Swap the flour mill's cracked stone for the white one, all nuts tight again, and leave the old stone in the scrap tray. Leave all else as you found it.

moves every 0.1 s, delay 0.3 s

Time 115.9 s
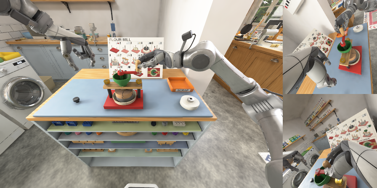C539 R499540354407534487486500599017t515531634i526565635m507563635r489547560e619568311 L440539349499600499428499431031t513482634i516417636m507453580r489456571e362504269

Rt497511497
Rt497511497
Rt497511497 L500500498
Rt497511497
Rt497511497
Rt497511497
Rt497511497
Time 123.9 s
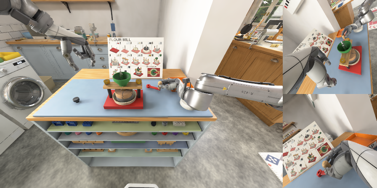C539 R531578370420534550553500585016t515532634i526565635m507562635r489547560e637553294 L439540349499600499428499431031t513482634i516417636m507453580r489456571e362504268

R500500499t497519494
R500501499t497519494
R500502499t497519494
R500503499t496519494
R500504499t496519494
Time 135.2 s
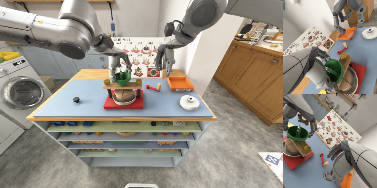C539 R524545350500600500467500594048t513519634i526582636m507583635r489543572e616508303 L477553350500600499448499414076t511496634i526404635m506403635r489456566e382494292

L501495499t500488500e502496498
L500493499t500488500r500499498
L500492498t500488500
L500492498t500488500r499499499
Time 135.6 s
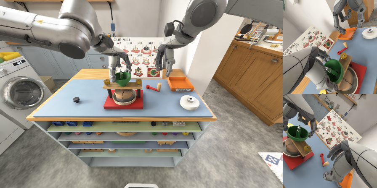C539 R524545350500600500467500594048t513519634i526582636m507583635r489543572e616508303 L477553350500600499448499414076t511496634i526404635m506403635r489455562e383493292

L500493499t500488500
L500493499t500488500
L500494499t500488500
L500495499t500488500
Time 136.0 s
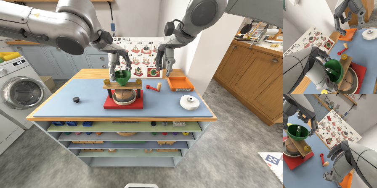C539 R524545350500600500467500594048t513519634i526582636m507583635r489543572e616508303 L477550350500600499448499414076t511496634i526404635m506403635r489454560e383492290

Lt500488500
Lt500488500
Lt500488500
Lt499488500
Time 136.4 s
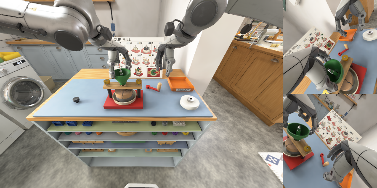C539 R524545350500600500467500594048t513519634i526582636m507583635r489543572e616508303 L477548350500600499448499414076t511496634i526404635m506403635r488454560e383491290

L500497499t499488500
L500494499t499488500
L500487499t499488500
L500480498t499488500
L500474498t499488500
L499470499t499488500
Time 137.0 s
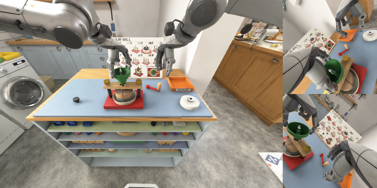C539 R524545350500600500467500594048t513519634i526582636m507583635r489543572e616508303 L477546350499600499448499414076t511496634i526404635m506403635r488454560e383491290

L500468499t499488500e505490495
L500469499t499488500
L501471498t499488500
L501474499t499488500
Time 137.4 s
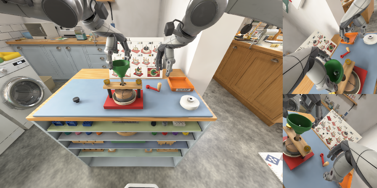C539 R524545350500600500467500594048t513519634i526582636m507583635r489543572e616508303 L477534350500600499448499414076t511496634i526404635m506403635r488454560e384488287

L501480499t499488500
L500487499t499488500
L499493499t499488500
Lt499488500
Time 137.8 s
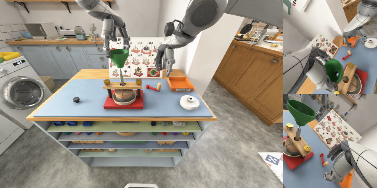C539 R524545350500600500467500594048t513519634i526582636m507583635r489543572e616508303 L477524350500600499448499414076t511496634i526404635m506403635r488454560e386485286

Lt499488500
Lt499488500m501505500
Lt499488500
Rt500498500i499503500m500498499 Lt498488500
Rt498491502i497511502m499484491 Lt498488500
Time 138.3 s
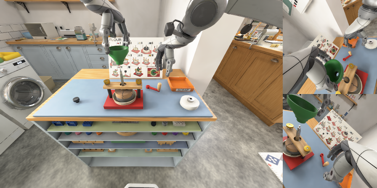C539 R524545350500600500467500594048t513519634i526582636m507583635r489543572e616508303 L477523350500600499448499414076t511496634i526404635m507403635r488454560e386484286

Rt497481501i495521501m499472475 Lt498488500
Rt496476499i492523499m500469457 Lt498488500
Rt497481498i493517497m500481456 Lt498488500
Ri496509498m500493475 Lt498488500
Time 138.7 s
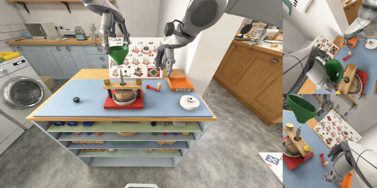C539 R524545350500600500467500594055t512509636i523595638m506566624r489543572e616508303 L477523350500600499448499414076t511496634i526404635m507403636r488454560e386484286

Rm501499490 Lt498488500
Ri500501500m501500497 Lt499488500
Lt499488500
Rt501504501i500494501 Lt499488500
